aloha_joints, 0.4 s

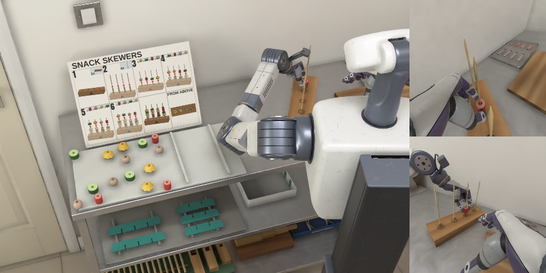R joints 74 56 -84 115 -117 36 -124, 535 -93 153, -3 48 -88, 94 32 14, 96, tips 15 -12 123, 21 106 124, 4 106 125, -13 107 122, -28 104 102. L joints 44 17 -32 79 49 -65 27, 668 54 90, -9 -49 -86, -98 19 0, 11, tips 15 -27 124, 15 -62 125, 7 -44 64, -10 -42 58, -22 -41 52. Torso joints 730. Base. Camera -840 372 1261, 72 3 -69, 2 -100 -1
[0.770, 0.301, -0.556, 1.383, 0.855, -1.140, 0.463, 0.11, 0.015, -0.027, 0.124, 0.015, -0.062, 0.125, 0.007, -0.044, 0.064, -0.010, -0.042, 0.058, -0.022, -0.041, 0.052, 1.288, 0.980, -1.473, 2.012, -2.050, 0.633, -2.161, 1.00, 0.015, -0.012, 0.123, 0.021, 0.106, 0.124, 0.004, 0.106, 0.125, -0.013, 0.107, 0.122, -0.028, 0.104, 0.102, 0.730, 0.000, 0.000, 0.000]

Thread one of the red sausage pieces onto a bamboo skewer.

[0.770, 0.301, -0.555, 1.383, 0.856, -1.140, 0.463, 0.17, 0.015, -0.023, 0.124, 0.015, -0.067, 0.126, 0.006, -0.044, 0.065, -0.010, -0.042, 0.058, -0.021, -0.041, 0.052, 1.288, 0.980, -1.473, 2.012, -2.050, 0.633, -2.161, 1.00, 0.015, -0.012, 0.123, 0.021, 0.106, 0.124, 0.004, 0.106, 0.125, -0.013, 0.107, 0.122, -0.028, 0.104, 0.102, 0.730, 0.000, 0.000, 0.000]
